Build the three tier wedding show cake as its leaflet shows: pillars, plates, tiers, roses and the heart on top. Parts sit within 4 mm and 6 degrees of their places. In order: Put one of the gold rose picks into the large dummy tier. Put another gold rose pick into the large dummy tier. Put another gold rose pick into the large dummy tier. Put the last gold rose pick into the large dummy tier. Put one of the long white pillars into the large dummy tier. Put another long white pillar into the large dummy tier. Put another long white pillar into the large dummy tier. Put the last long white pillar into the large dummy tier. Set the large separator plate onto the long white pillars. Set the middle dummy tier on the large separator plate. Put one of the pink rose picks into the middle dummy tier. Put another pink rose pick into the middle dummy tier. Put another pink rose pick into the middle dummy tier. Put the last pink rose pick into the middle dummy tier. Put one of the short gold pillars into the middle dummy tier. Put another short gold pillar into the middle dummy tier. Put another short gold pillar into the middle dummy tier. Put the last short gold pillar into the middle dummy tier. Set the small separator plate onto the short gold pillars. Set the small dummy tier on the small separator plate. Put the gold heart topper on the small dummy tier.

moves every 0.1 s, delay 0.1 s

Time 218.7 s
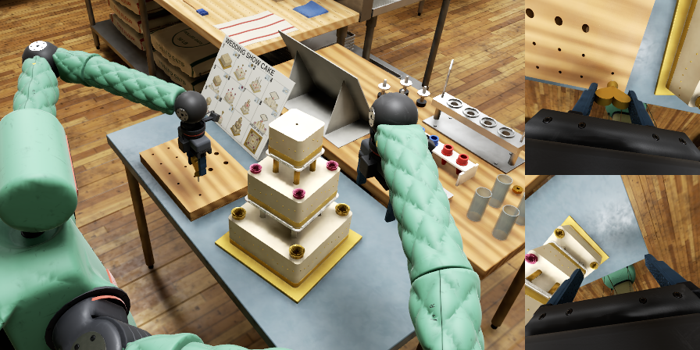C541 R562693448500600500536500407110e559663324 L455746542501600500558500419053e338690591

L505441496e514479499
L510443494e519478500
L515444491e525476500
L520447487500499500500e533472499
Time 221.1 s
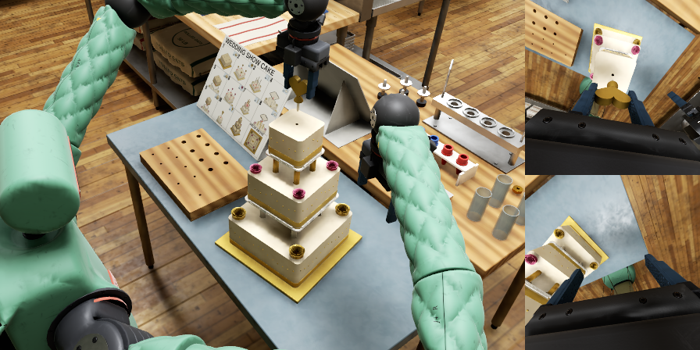C541 R563694448500600500536500407110e559663324 L523662503499600501576501435053e415634562

hold
L498499499
hold
hold
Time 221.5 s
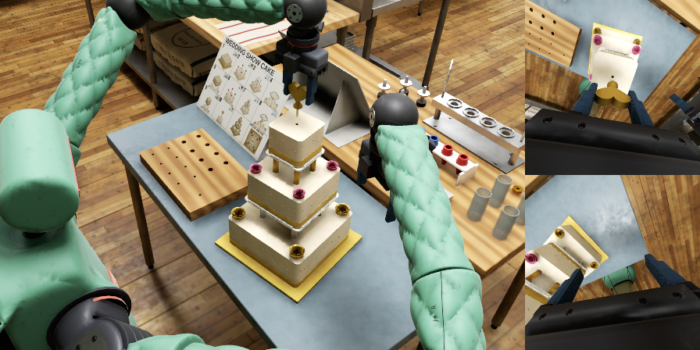C541 R563693448500600500536500407110e559663324 L523664502500600501576501435053e415636563

L498499501
L497499502
L496498502
L496498502
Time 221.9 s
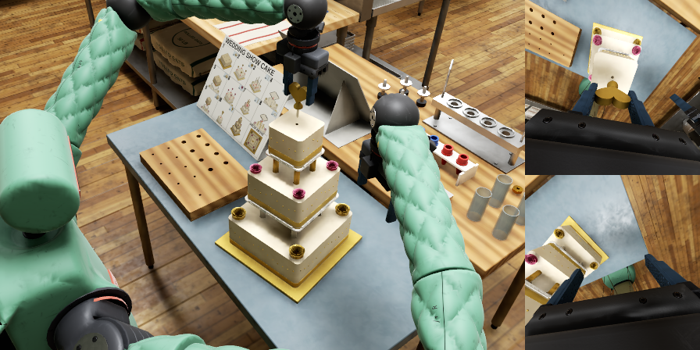C541 R563693448500600500536500407110e559663324 L523665503500600500576501435053e415636563

hold
hold
L499499500
hold
hold
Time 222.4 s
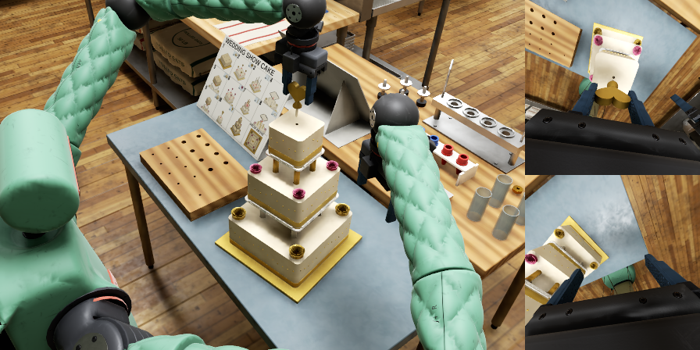C541 R563693448500600500536500407110e559663324 L523665503500600500576501435053e415636564

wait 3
L498506500
L498513499e505507502
L498515499e505507503
L499511500e505507503
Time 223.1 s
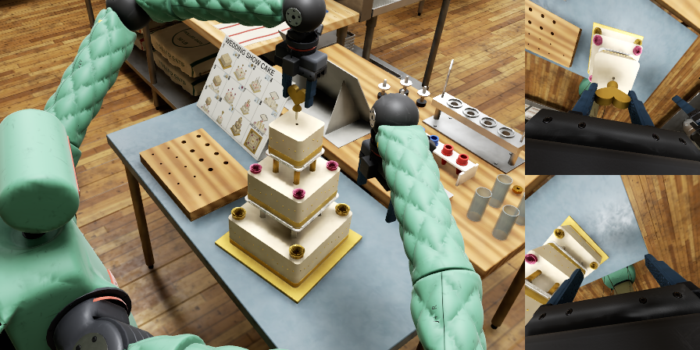C541 R563693448500600500536500407110e559663324 L522668503500600501576501434053e415637564

L498513500e506509503
L498516500
L498515500
L498512500
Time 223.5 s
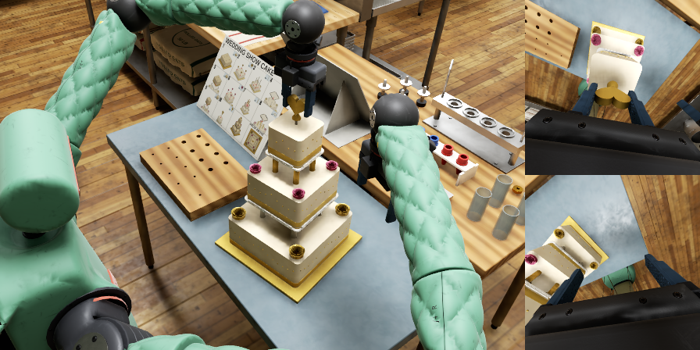C541 R563693448500600500536500407110e559663324 L523675503500600500576501434053e415640566

L498507500
hold
hold
hold
